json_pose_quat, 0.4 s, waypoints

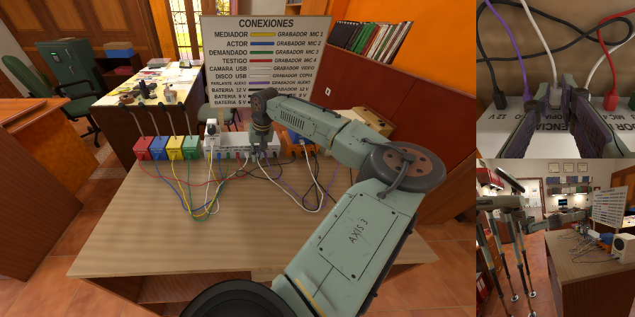R 782 -79 47, 12 1 -99, -5 100 1, 16. Base. Head 0 41. Camera 240 0 505, 75 0 -66, 0 -100 0
{"arm": {"position": [0.782, -0.079, 0.047], "rotation": [0.059, -0.023, 0.998, 0.005], "gripper": 0.016}, "base": [0.000, 0.000, 0.000], "head": [0.001, 0.719]}

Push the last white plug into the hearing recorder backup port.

{"arm": {"position": [0.784, -0.077, 0.047], "rotation": [0.064, -0.028, 0.998, 0.006], "gripper": 0.009}}
